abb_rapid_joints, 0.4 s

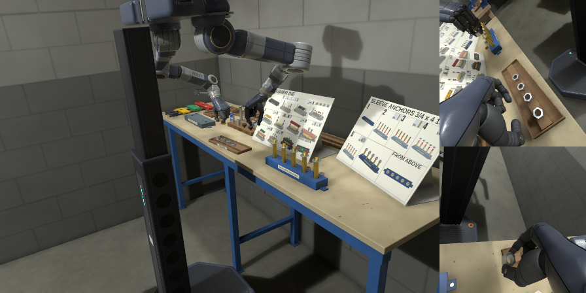R joints 7 71 -102 63 117 -70 -96, 391 53 172, 0 0 -100, -79 61 0, 11, tips 16 28 124, 16 63 125, 7 45 65, -10 42 57, -22 41 52. L joints 78 61 -104 63 106 -74 -109, 384 371 101, 0 0 -100, 0 100 0, 19, tips 17 -23 107, 17 -71 108, 6 -43 74, -10 -40 66, -21 -39 59. Torso joints 808. Base. Camera -389 -1099 595, 43 83 -35, 87 -48 -8
T_ROB_R: MoveAbsJ [6.7,71.0,-102.1,62.6,117.1,-70.2,-96.0], vmax, fine, tool0;
T_ROB_R: g_MoveTo 10.8;
T_ROB_R: Set_thumb [16.2,27.8,124.5];
T_ROB_R: Set_index [15.5,62.6,125.1];
T_ROB_R: Set_middle [6.5,44.6,64.8];
T_ROB_R: Set_ring [-10.2,42.3,57.1];
T_ROB_R: Set_little [-21.9,41.4,51.9];
T_ROB_L: MoveAbsJ [77.6,60.7,-103.9,63.3,106.3,-74.1,-109.2], vmax, fine, tool0;
T_ROB_L: g_MoveTo 19.4;
T_ROB_L: Set_thumb [16.5,-22.5,106.8];
T_ROB_L: Set_index [17.0,-70.7,107.7];
T_ROB_L: Set_middle [6.1,-43.2,73.9];
T_ROB_L: Set_ring [-9.6,-39.9,65.7];
T_ROB_L: Set_little [-21.1,-39.1,59.2];
Set_torso [807.7];
Set_base [0.0,0.0,0.0];

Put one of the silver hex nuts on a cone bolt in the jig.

T_ROB_R: MoveAbsJ [12.8,71.7,-103.6,64.7,116.5,-76.5,-105.2], vmax, fine, tool0;
T_ROB_R: g_MoveTo 0.0;
T_ROB_R: Set_thumb [16.2,33.8,123.3];
T_ROB_R: Set_index [16.3,56.6,123.5];
T_ROB_R: Set_ring [-10.5,41.7,57.8];
T_ROB_R: Set_little [-21.5,41.4,51.8];
T_ROB_L: g_MoveTo 19.0;
T_ROB_L: Set_thumb [16.7,-23.3,106.8];
T_ROB_L: Set_index [16.2,-70.7,107.4];
T_ROB_L: Set_middle [6.1,-43.3,73.2];
T_ROB_L: Set_ring [-9.6,-39.9,65.0];
T_ROB_L: Set_little [-20.9,-39.0,59.3];
Set_base [-0.1,0.0,0.0];
